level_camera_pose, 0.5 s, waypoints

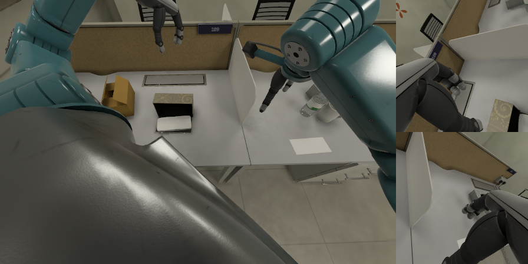R 217 275 281, 0 100 0, 69 0 73, 96, tips 15 -12 123, 21 106 124, 4 106 125. L -89 221 459, -2 100 -6, -61 -6 -79, 57, tips 15 -11 124, 21 -82 126, 4 -82 125. Camera 609, 0 86 51, 100 0 0
R554569320500600500569500573096t500500500i500500500m500500500 L478555365498600494439494421057t500500500i500500500m500500500

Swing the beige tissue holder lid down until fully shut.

L474570373495598479458479412035t500490500i500513500m500511500
